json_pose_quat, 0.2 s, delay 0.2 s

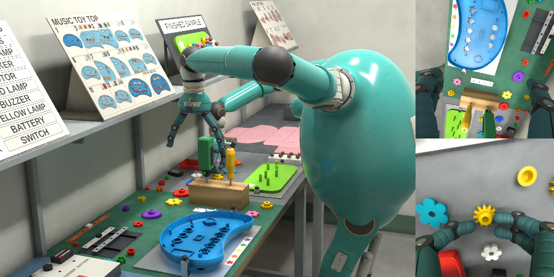R 495 -47 28, 0 0 -100, 1 100 0, 24, tips 0 -21 130, 12 20 130, -12 20 130. L 329 422 276, 1 0 -100, 97 26 1, 126, tips 0 75 145, 12 -74 147, -12 -74 147. Base. Camera -389 1736 677, 45 -86 -25, -89 -45 -3
{"right": {"position": [0.495, -0.047, 0.028], "rotation": [0.000, 0.004, 1.000, 0.000], "gripper": 0.024, "thumb": [0.000, -0.021, 0.130], "index": [0.012, 0.020, 0.130], "middle": [-0.012, 0.020, 0.130]}, "left": {"position": [0.329, 0.422, 0.276], "rotation": [0.003, 0.609, 0.793, 0.002], "gripper": 0.126, "thumb": [0.000, 0.075, 0.145], "index": [0.012, -0.074, 0.147], "middle": [-0.012, -0.074, 0.147]}, "base": [0.000, 0.000, 0.000]}

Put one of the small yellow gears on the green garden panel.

{"right": {"position": [0.494, -0.049, 0.010], "rotation": [-0.003, 0.004, 1.000, 0.002], "gripper": 0.025, "thumb": [0.000, -0.021, 0.129], "index": [0.012, 0.021, 0.130], "middle": [-0.012, 0.021, 0.130]}}
